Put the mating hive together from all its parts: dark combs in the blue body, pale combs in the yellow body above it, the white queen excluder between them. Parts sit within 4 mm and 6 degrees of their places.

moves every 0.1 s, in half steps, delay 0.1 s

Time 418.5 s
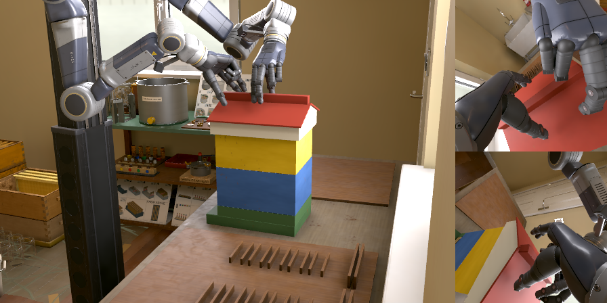C516 R504559604554583487540487591096t515488623i524606624m507606625r490540566l478539560e405560597 L525559595505600493540505591096t515512623i524394624m506394626r490460566l479461559e512532691

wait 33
R496496501 L496498501
R490488502 L496488501
R484478503 L496474501
R475466507 L496456503
R469458508500502500500 L497444507
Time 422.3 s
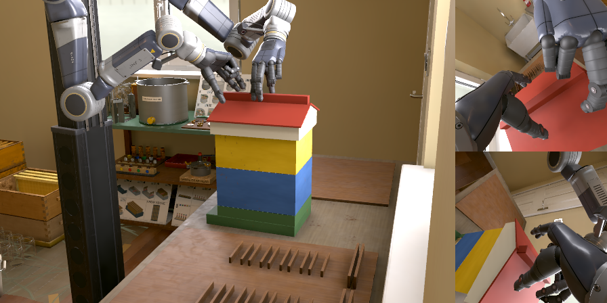C516 R502556604554583487541487591096t515488623i524606624m507606625r490540566l478539560e405560597 L525555595505600492540505591096t515512623i524394624m506394626r490460566l479461559e513530690

R466462503504506499500 L499448515498494502500e516480509
R464470495506510501500 L501458526497490505500
R462476483508514500500 L502468540495488507500
R462480473510518500500 L500478551495486507500
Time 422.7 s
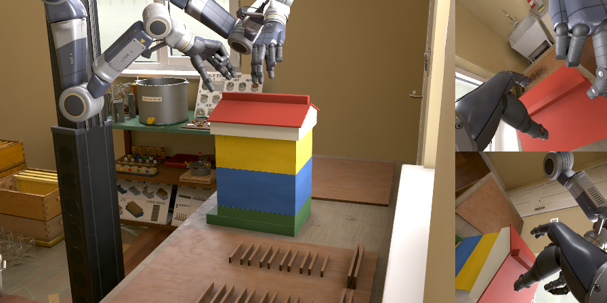C516 R495548604554583487546484588096t515488623i524606624m507606625r490540566l478539560e403560597 L526544600503600491535508593096t515512623i524394624m506394626r490460566l479461559e515528695

R460486463513518502500 L497486558497486507500
R461490457511518502500 L497490560497488507500
R463494454510518500500 L499494559497488507500
R467496454510518500500 L499496559497486505500
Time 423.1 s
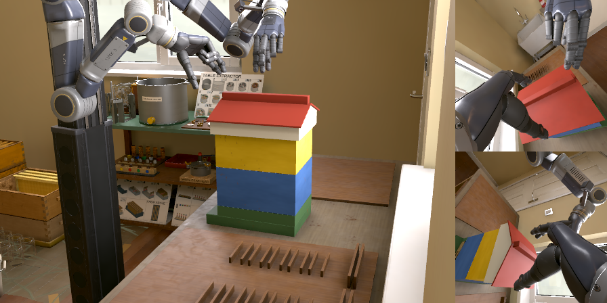C516 R487546597552585487556478580096t515488623i524606624m507606625r490540566l478539560e398561598 L525542611499599488526512596096t515512623i524394624m506394626r490460566l479461559e510532702

R469498455513516502500 L497498560496484503500
R471500457513516504500 L497500560498480500500e457520543
R471502455513518504500 L495500560498480500500
R473502454513518504500 L495500560498480500500
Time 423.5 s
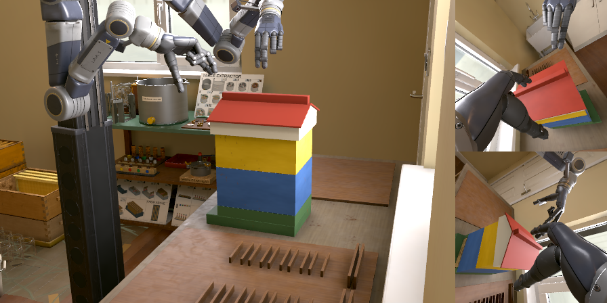C516 R481545587549586488566472570096t515488623i524606624m507606625r490540566l478539560e394560600 L526541624499599485513515598096t515512623i524394624m506394626r490460566l479461559e501537712

R472504452513516504500 L495500560498480500500
R474504450513516504500 L495502558498480500500
R474504448511516504500 L495504558500480500500
R474506448511518504500 L495504558500480500500
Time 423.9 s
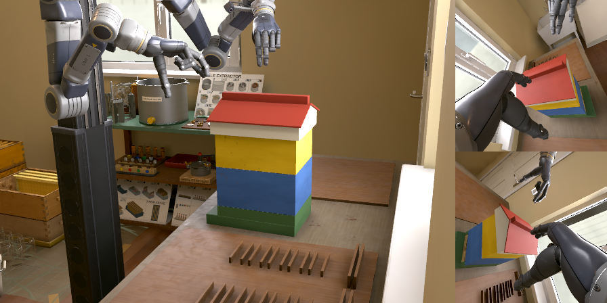C516 R474546575545589491576467556096t515488623i524606624m507606625r490540566l478539560e394560601 L525542639502598483496518598096t515512623i524394624m506394626r490460566l479461559e486545719

R476510450513518504500 L495504560498480500500
R476514448513516504500 L495506560498482500500e445520509
R476516448511516504500 L493508558498482500500
R478514449511516502500 L493510556498482500500
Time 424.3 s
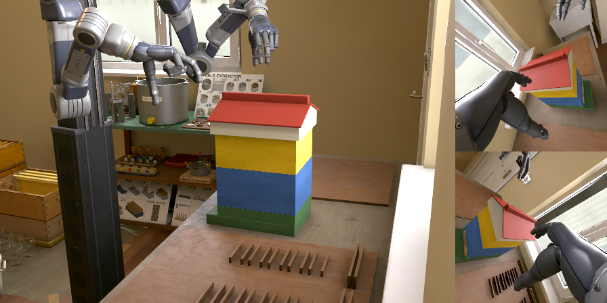C516 R469549563542591494583464542096t515488623i524606624m507606625r490540566l478539560e397560601 L525543652504598481481519596096t515512623i524394624m506394626r490460566l479461559e473550720

R479514455511514502500 L494512552500482500500
R483514463509512502500 L494510544500484500500
R486510472507508503500 L496508531500490500500
R490506480504506501500 L498508523500494500500
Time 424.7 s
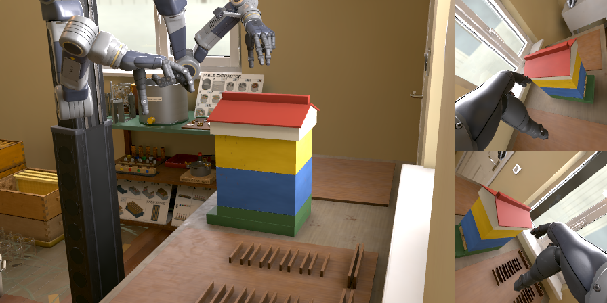C516 R465552554540592497587463531096t515488623i524606624m507606625r490540566l478539560e399560599 L524546662507598480469521593096t515512623i524394624m506394626r490460566l479461559e463554716

R496502489 L498506513500496500500
hold
hold
L498498500
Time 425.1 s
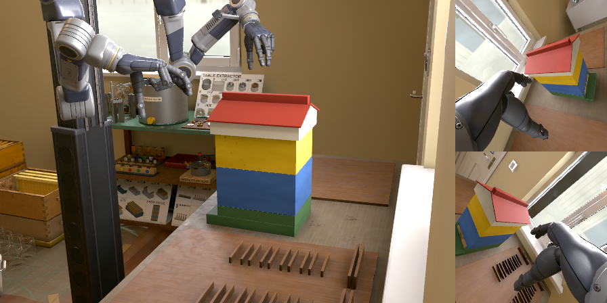C516 R465553552540592498588462529096t515488623i524606624m507606625r490540566l478539560e400560599 L524547664507598480467521592096t515512623i524394624m506394626r490460566l479461559e462554715

hold
hold
hold
hold
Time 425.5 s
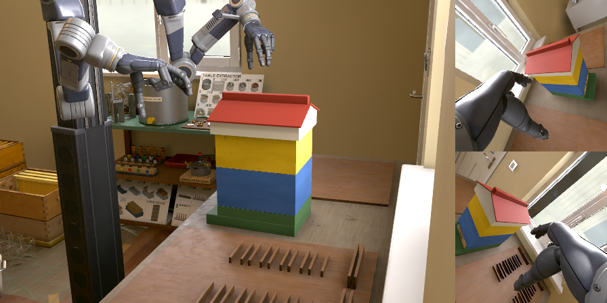C516 R465553552540592498588463529096t515488623i524606624m507606625r490540566l478539560e400560599 L524547664507598481467521592096t515512623i524394624m506394626r490460566l479461559e462554715

hold
hold
hold
hold
